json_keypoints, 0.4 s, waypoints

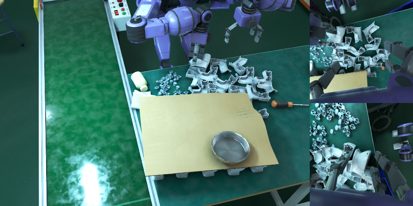R 462 -48 82, 17 -11 -98, -87 44 -20, 72. L 558 125 251, 0 0 -100, 0 100 0, 128. Camera 1582 -552 1185, -61 16 -78, 23 97 1
{"right": {"points": [441.5, -35.1, 199.1, 502.3, -68.5, 91.0, 422.3, -28.3, 72.3]}, "left": {"points": [558.5, 125.0, 371.3, 558.5, 199.4, 251.5, 558.2, 51.4, 251.0]}}

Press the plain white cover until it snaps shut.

{"right": {"points": [442.6, -35.9, 190.2, 503.6, -69.3, 82.3, 423.6, -29.0, 63.4]}, "left": {"points": [558.5, 125.2, 371.4, 558.5, 199.6, 251.6, 558.2, 51.6, 251.1]}}
